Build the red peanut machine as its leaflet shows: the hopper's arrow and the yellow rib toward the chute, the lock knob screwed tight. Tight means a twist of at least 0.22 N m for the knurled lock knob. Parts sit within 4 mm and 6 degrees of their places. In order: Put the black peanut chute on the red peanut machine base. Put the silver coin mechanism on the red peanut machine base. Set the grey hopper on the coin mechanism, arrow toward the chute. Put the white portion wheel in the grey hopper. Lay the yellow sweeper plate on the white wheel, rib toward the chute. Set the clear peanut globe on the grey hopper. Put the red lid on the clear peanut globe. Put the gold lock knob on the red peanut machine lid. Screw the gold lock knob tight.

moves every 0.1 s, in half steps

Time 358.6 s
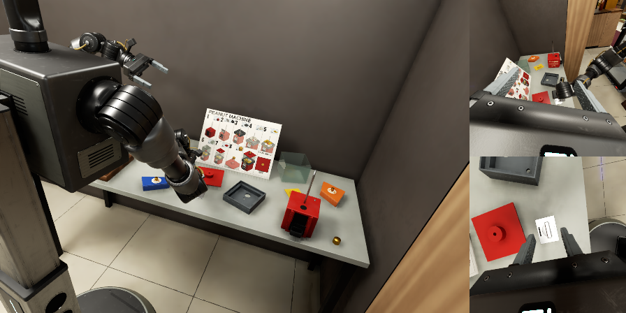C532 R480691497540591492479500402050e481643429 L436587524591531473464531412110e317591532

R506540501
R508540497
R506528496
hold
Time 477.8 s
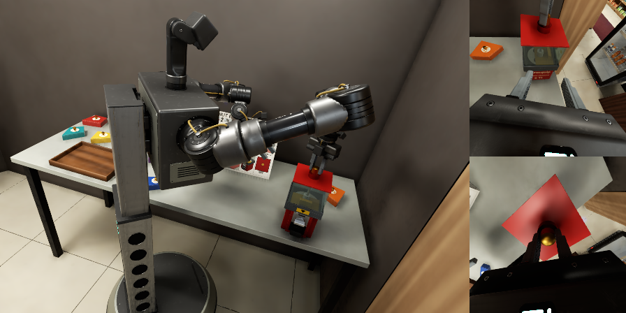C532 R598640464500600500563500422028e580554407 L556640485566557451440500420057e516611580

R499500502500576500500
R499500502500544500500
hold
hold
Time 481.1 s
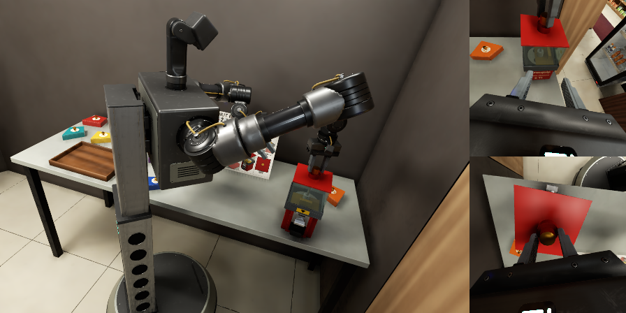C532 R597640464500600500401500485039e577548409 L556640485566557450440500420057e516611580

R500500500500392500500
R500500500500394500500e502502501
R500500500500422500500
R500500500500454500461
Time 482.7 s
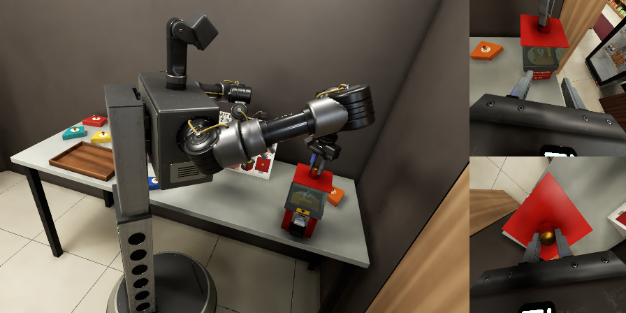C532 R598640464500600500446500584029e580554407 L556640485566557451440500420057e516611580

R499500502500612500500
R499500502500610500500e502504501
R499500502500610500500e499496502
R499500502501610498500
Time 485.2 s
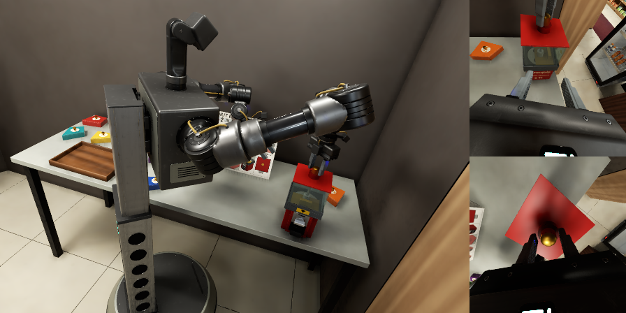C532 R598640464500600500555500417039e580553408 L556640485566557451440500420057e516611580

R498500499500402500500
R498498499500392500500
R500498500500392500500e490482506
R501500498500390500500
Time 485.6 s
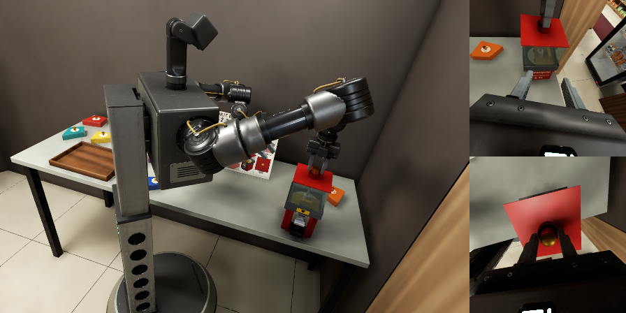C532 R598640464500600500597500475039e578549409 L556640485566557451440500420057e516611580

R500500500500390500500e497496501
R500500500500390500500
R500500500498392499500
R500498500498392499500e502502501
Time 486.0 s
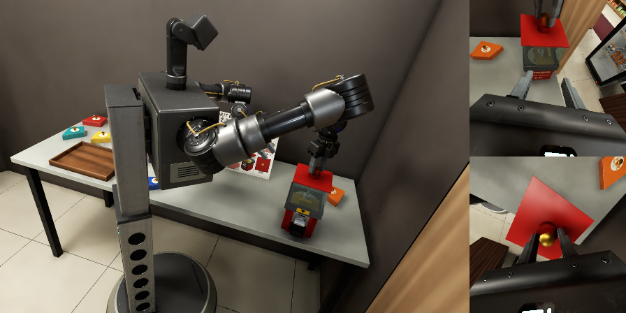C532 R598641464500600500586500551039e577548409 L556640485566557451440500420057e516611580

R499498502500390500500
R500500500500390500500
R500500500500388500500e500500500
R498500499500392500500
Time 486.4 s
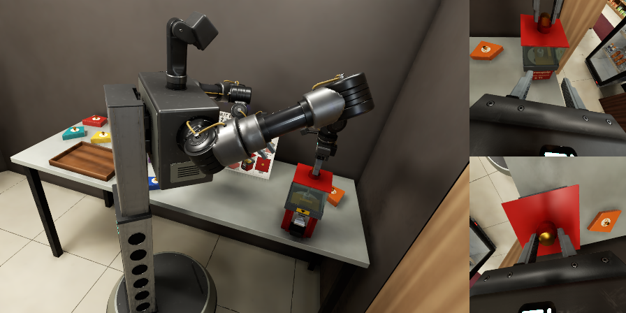C532 R598640464500600500524500597039e577548409 L556640485566557451440500420057e516611580

R500500500500392500500e504506497
R500500500500392500500
R500500500500390500500
R500500500500390500500e500502500
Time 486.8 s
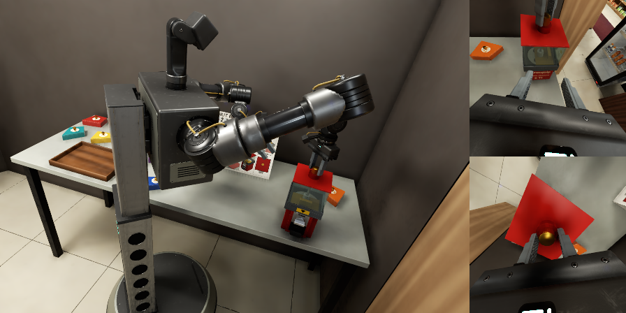C532 R598640464500600500449500586039e577548409 L556640485566557451440500420057e516611580

R498500499498390499500
R498500499500390500500e502504501
R500498500500390500500e503504499
R500500500499390502500
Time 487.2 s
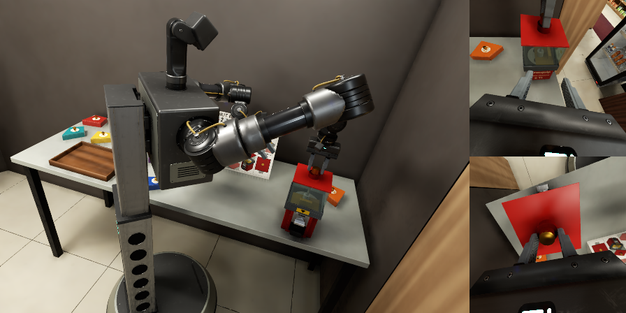C532 R598640464500600500403500525039e577549409 L556640485566557450440500420057e516611580

R500500500500390500500e498496504
R500498500500390500500e500500500
R500500500500390500500
R500500500500390500500e502502501
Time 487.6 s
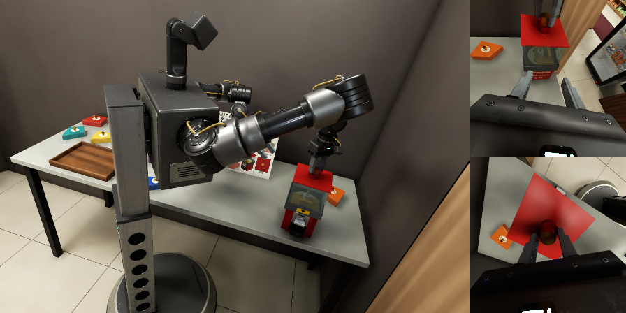C532 R598640464500600500409500458039e577548409 L556640485566557450440500420057e516611580

R500500500500390500500
R498500499500390500500
R498500499498408499500
R500498500498438499500
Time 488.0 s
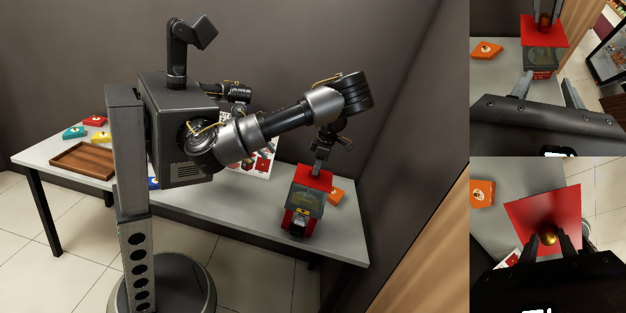C532 R598640464500600500472500404039e576547410 L556640485566557451440500420057e516611580

R500498500500470500461
R500500500500498500500
R501500498500532500500
R500500500500572500500
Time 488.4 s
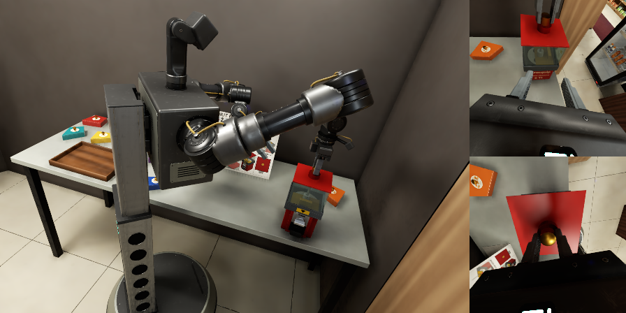C532 R598640464500600499481499402030e576547410 L556640485566557451440500420057e516611580

R501500503502600501500
R501500503502610501500
R501500503501612498500
R501500503501610498500
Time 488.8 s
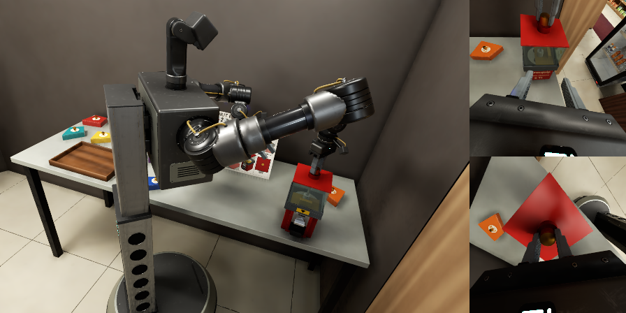C532 R598640464500600500417499445028e579551408 L556640485566557451440500420057e516611580

R501500503501610498500
R501500503501610498500
R501500503501610498500e504512496
R501500503501610498500e498496499
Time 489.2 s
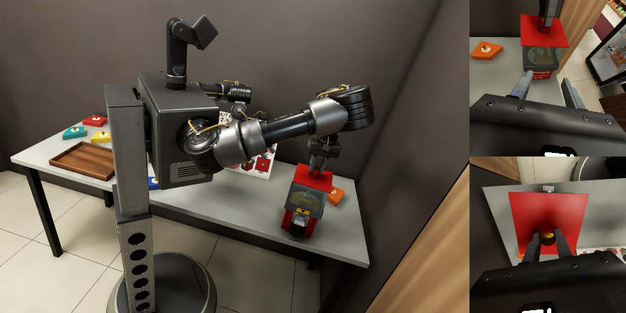C532 R598641464499600500402499520028e580554407 L556640485566557451440500420057e516611580

R501500503501610498500
R501500503501610498500e501502498
R501500503501610498500e496494503
R501500503501610498500
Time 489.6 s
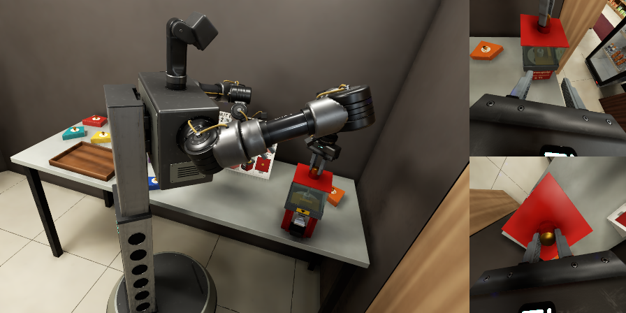C532 R598641464500600500445500584028e580554407 L556640485566557451440500420057e516611580

R501500503501608498500e502504501
R501500503500608500500e498496504
R501500503500612500500
R501500503500612500500e502504501
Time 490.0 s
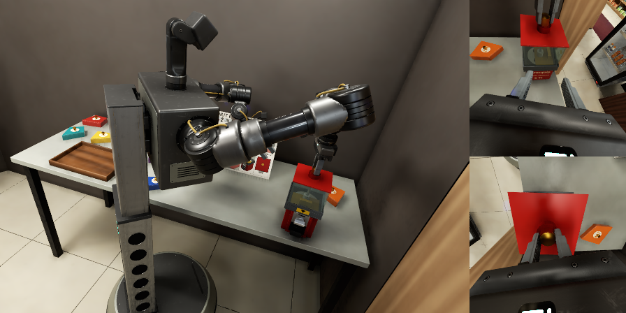C532 R598641464500600500510500599028e580554407 L556640485566557451440500420057e516611580

R501500503500610500500e496494503
R501500503500610500500
R501500503500608500500e502504501
R501500503500610500500e498494504
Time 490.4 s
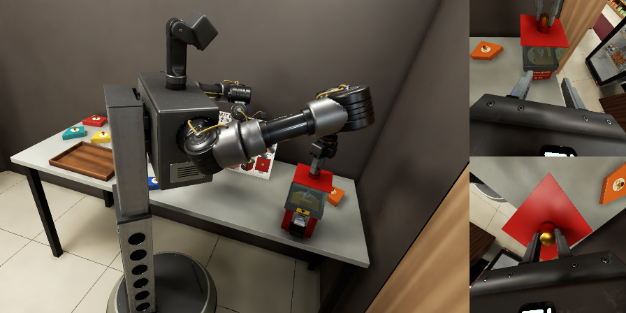C532 R598641464500600500583500556028e580554407 L556640485566557451440500420057e516611580

R501500503500612500500
R501500503500610500500e502504501
R501500503500610500500e496496503
R501500503500610500500
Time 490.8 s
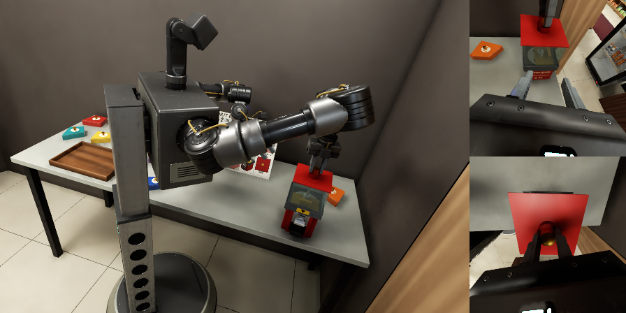C532 R598641464500600500598500480028e580554407 L556640485566557451440500420057e516611580

R501500503500610500500e502504501
R501500503500610500500e499498502
R501500503500602500500e498494504
R501500503500586500500
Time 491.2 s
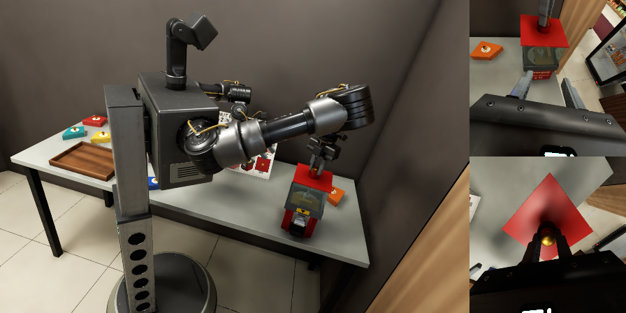C532 R598641464500600500557500418028e580554407 L556640485566557451440500420057e516611580

R501500503500560500500
R501500503500528500500
R501500503498508499500
hold
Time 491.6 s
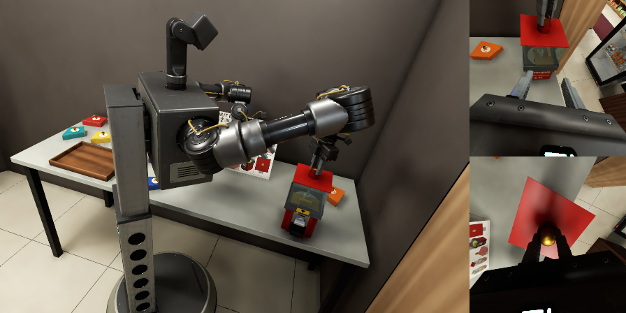C532 R598641464500600500533500406028e581555407 L556640485566557451440500420057e516611580

hold
R501500503500494500514
R501500503500482500511
R501500503500446500500
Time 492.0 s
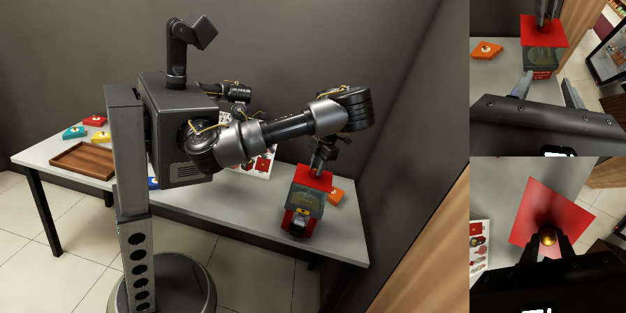C532 R598641464500600500537500407042e580555407 L556640485566557451440500420057e516611580

R500500500498412499500e490482506
R498500499498394499500
R498498499500390500500
R498500499500392500500e492482503
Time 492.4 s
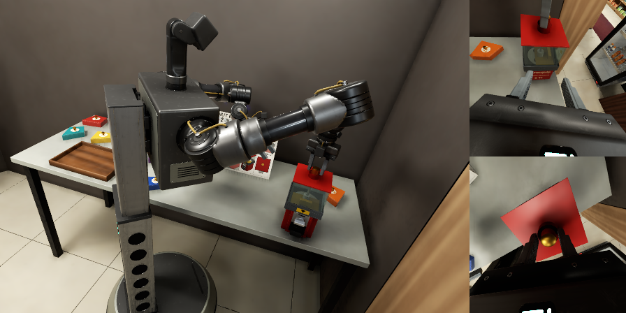C532 R598641464500600499582499443039e579552408 L556640485566557451440500420057e516611580

R500500500500390500500
R500500500500392500500
R500500500500390500500e498498499
R500498500500390500500
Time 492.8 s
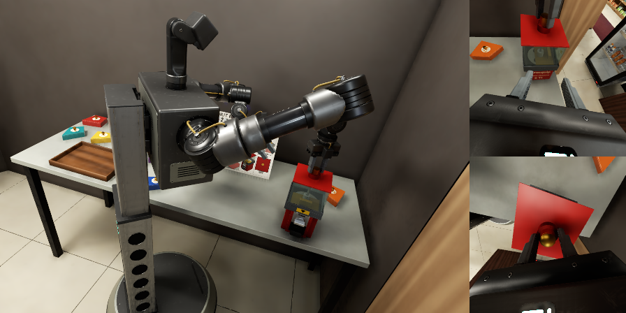C532 R598641464500600500598500518039e578549409 L556640485566557450440500420057e516611580

R501498498500392500500
R500498500500390500500e500502500
R498500499500390500500
R500502500500390500500e502504501
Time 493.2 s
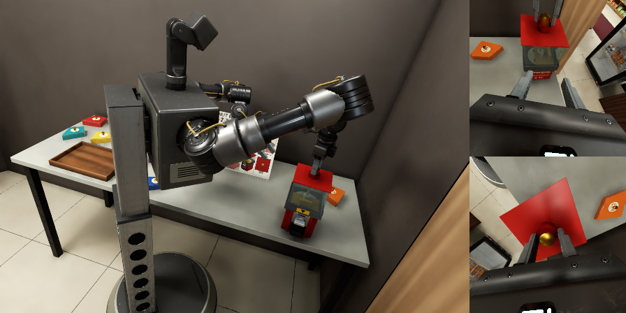C532 R598641464500600500556500583039e577549409 L556640485566557451440500420057e516611580

R500500500498392499500e502502501
R500500500498390499500
R500500500500390500500e501502498
R500498500500392500500
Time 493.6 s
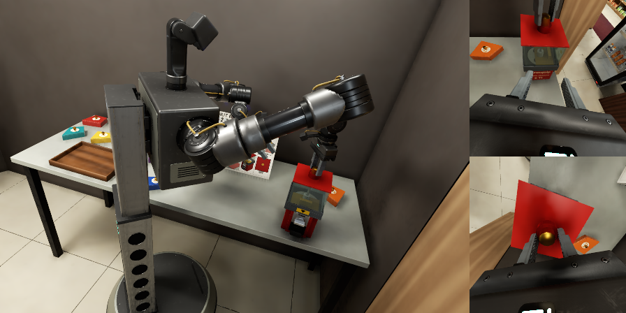C532 R598641464500600500472500596039e577549409 L556640485566557450440500420057e516611580

R500500500500392500500
R500498500500390500500e502500501
R497500501500390500500
R500500500500390500500
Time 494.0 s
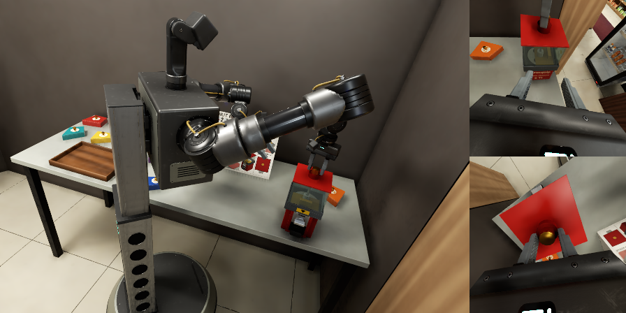C532 R598641464500600500412500548039e577549409 L556640485566557450440500420057e516611580

R500500500500392500500e502504501
R500500500499390502500
R498500499499396502500e502504501
R500498500500422500500e504506497
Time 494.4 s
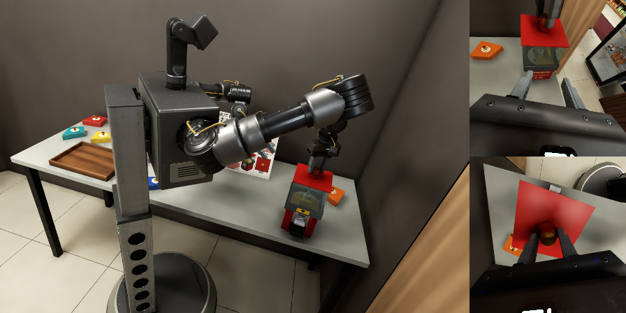C532 R598641464500600500404500473039e577548409 L556640485566557451440500420057e516611580

R500500500500454500461
R500500500500486500500
R500500500500512500500
R499500502500552500500
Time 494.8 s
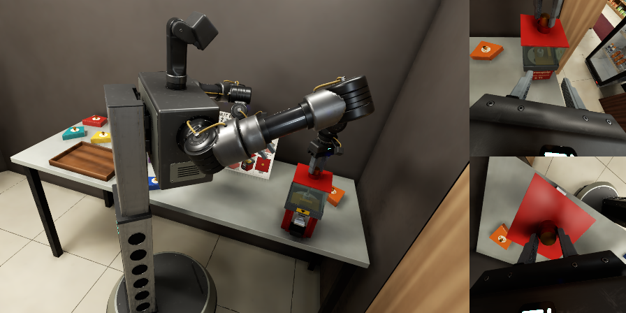C532 R598641464500600500410500456039e578549409 L556640485566557451440500420057e516611580

R500500500500586500500
R499500497500604500500
R501500498501608498500
R500500500501608498500
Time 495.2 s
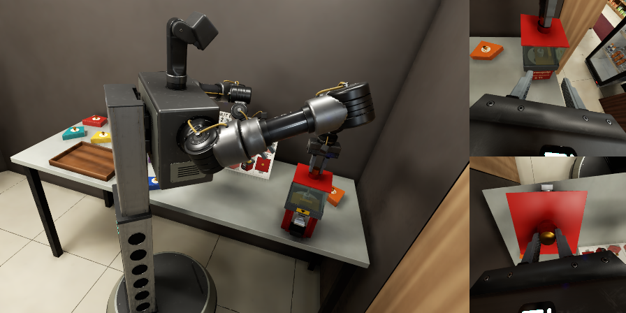C532 R598641464500600500401500515029e580553407 L556640485566557450440500420057e516611580

R498500499500608500500e503508499
R498500499500610500500e496494503
R498500499500608500500
R497500501500608500500e502504501
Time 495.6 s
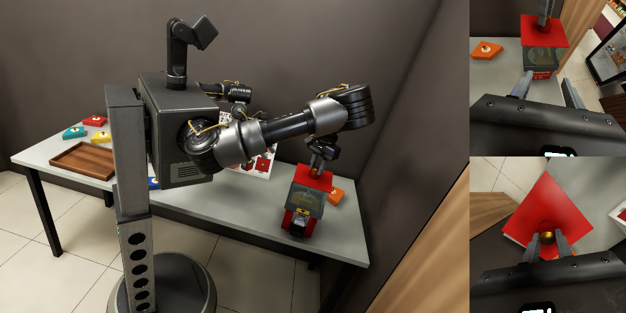C532 R598641464500600500448500586029e580554407 L556640485566557450440500420057e516611580

R497500501500608500500e498496504
R497500501500608500500
R497500501500608500500e502502501
R496500503500608500500e496494503
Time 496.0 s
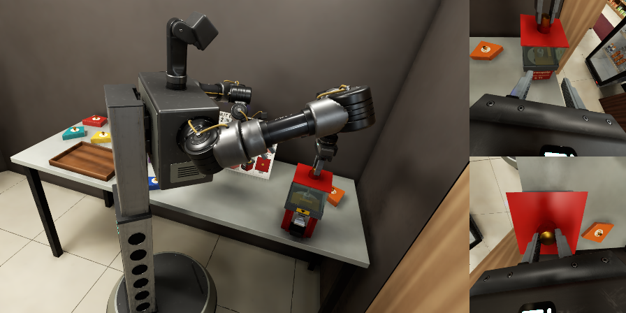C532 R598641463500600500523500597029e580554407 L556640485566557450440500420057e516611580

R496500503500610500500
R496500503500608500500e502504501
R498500504500608500500e498496504
R497500505500606500500
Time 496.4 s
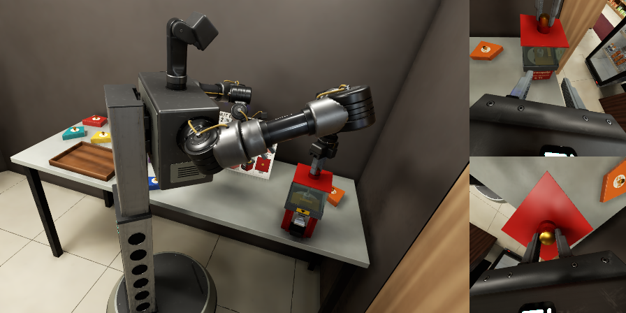C532 R598641463500600500585500553029e580554407 L556640485566557451440500420057e516611580

R497500505501608498500e501502503
R499500506501608498500e496494503
R499500506501606498500
R500500504501596498500
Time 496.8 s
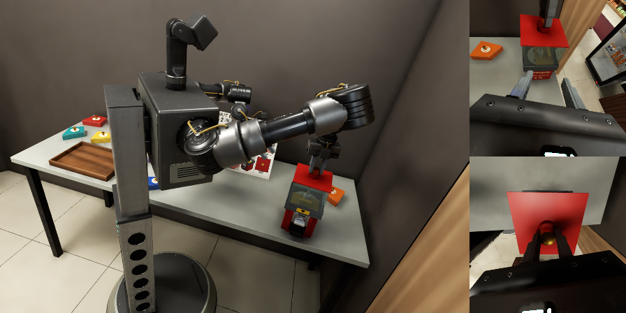C532 R598641463500600499598500480029e580554408 L556640485566557451440500420057e516611580

R502500505501584498500e500498500
R502500505501572498500e496488504
R502500505501560498500
R502500505501548498500
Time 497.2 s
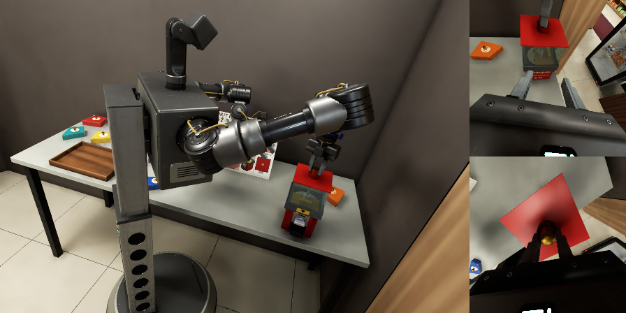C532 R597641463500600499574500433029e580554408 L556640485566557451440500420057e516611580

R502500505501538498500
R502500505501522498500
R503500504501510498500
hold
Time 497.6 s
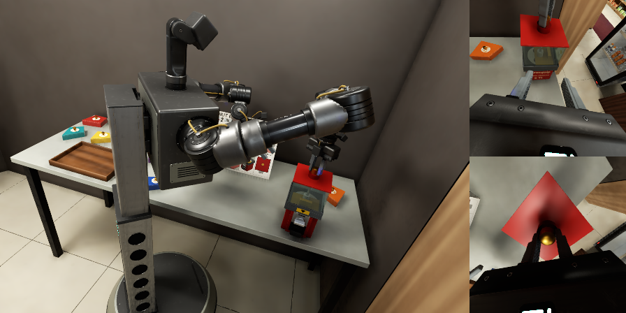C532 R597641463500600499561500420029e580555407 L556640485566557451440500420057e516611580

hold
R503500504501494498514e496492503
R503500504501484498510
R503500504500454500500
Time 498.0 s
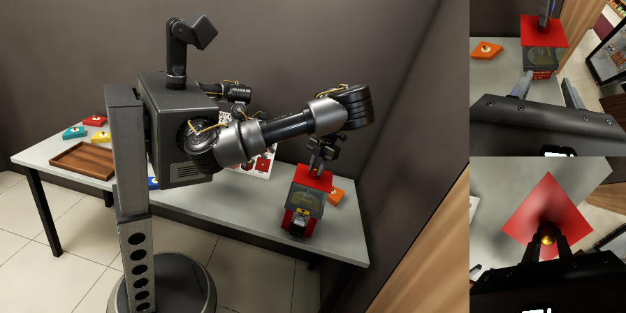C532 R597641463500600499564499423030e580554407 L556640485566557451440500420057e516611580

R503500504500424500500
R501500503500410500500
R497500501500412500500e492484503
R498500499500434500500
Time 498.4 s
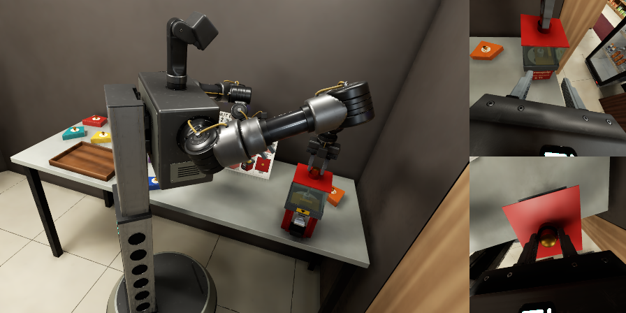C532 R598641464500600499595500470039e579552409 L556640485566557451440500420057e516611580

R498498499500460500461
R500498500500494500500
R500500500500522500500
R500500500500536500500
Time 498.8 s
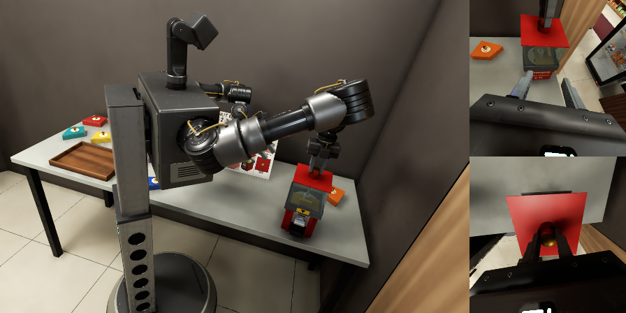C532 R598641464500600499598500480029e579551409 L556640485566557451440500420057e516611580

R500500500500540500500
R500500500500540500500
R500500500500540500500e501502498
R498500499501540498500
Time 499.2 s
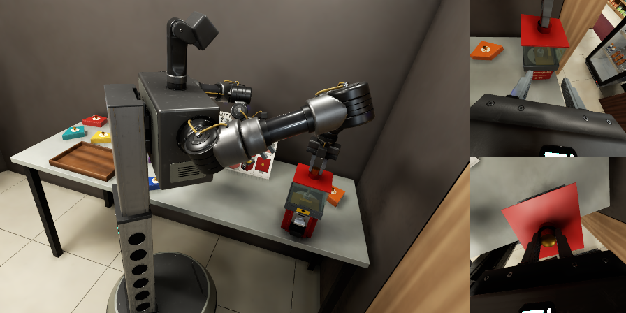C532 R598641464500600499589500454029e579553408 L556640485566557451440500420057e516611580

R498500499501536498500
R498500499501524498500
hold
R499500502
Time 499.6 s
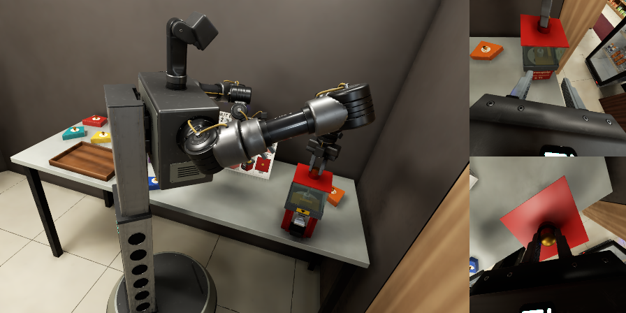C532 R598641464500600500580500439028e580553407 L556640485566557451440500420057e516611580

hold
hold
R499500502500510500500
R499500502500520500500
R499500502500524500500
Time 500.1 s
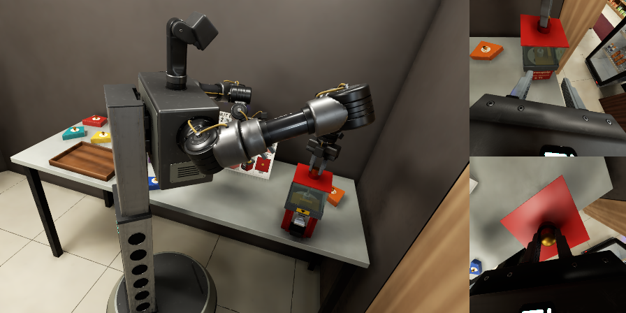C532 R598641464500600500576500435028e580554407 L556640485566557451440500420057e516611580

R499500502500524500500
R499500502500518500500
hold
hold
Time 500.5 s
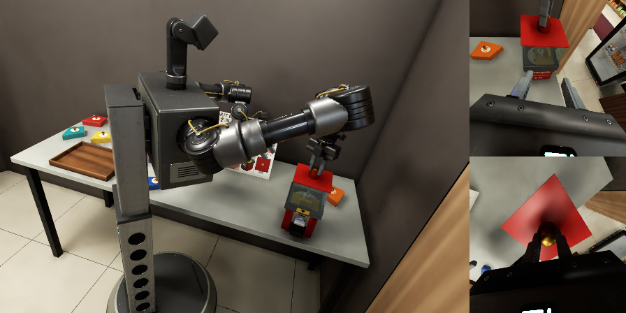C532 R598641464500600500569500427028e580554407 L556640485566557451440500420057e516611580

R499500502500502500514
R499500502500502500513
hold
hold
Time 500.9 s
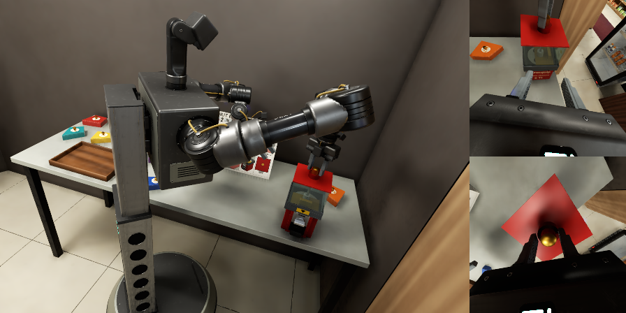C532 R598641464500600500568500427041e580554408 L556640485566557451440500420057e516611580

R500494500
R499470497
R498440499e479458498
R500418500e462432503
